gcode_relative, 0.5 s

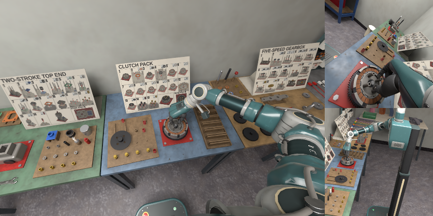R 485 -161 898, 2 0 -100, 1 100 0, 10, tips 15 29 125, 15 64 126, 7 45 66, -10 41 59, -22 41 53. Base. Head -11 53. Camera 126 -19 1525, 59 -11 -80, -19 -98 0

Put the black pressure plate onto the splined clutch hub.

G91 G1 X-0.1 Y1.5 Z8.6 A0.0 B0.0 C0.0 S13.0
M100 (middle) 0.1 -1.8 5.2
M100 (ring) 0.1 -0.2 3.3
M100 (little) -0.1 -0.9 3.4
